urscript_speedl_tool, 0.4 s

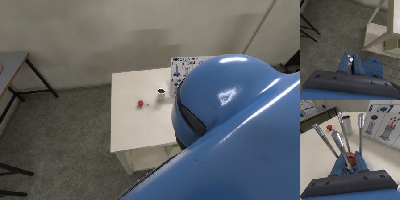R 280 811 555, -72 47 52, 59 0 81, 33. L -502 703 -50, -13 82 56, 98 0 21, 15. Base. Head -48 52. Camera 877, 0 79 62, 100 0 0

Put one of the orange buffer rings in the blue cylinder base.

speedl(in_tool([-0.015, 0.001, 0.007, 0.00, 0.00, 0.00]), a=5) # right
rq_move(192) # right
speedl(in_tool([0.000, 0.000, 0.000, 0.00, 0.00, 0.00]), a=5) # left
rq_move(255) # left
set_base([0.000, 0.000, 0.000])
set_head([0.00, 0.00])
